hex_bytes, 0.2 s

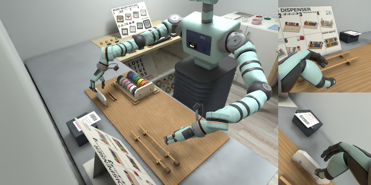R -262 599 809, 0 100 0, -80 0 -60, 31, tips 12 18 104, 20 62 105, 5 61 105. L 100 623 481, -39 77 51, 80 0 60, 40, tips 12 -13 104, 20 -65 105, 5 -65 105. Base. Camera 704, -4 62 78, 100 6 0

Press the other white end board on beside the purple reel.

7F28218F08037FB81DAEA80C8487F38007E68008007E07F480080080080080080080C800800800800800800800800800800800800
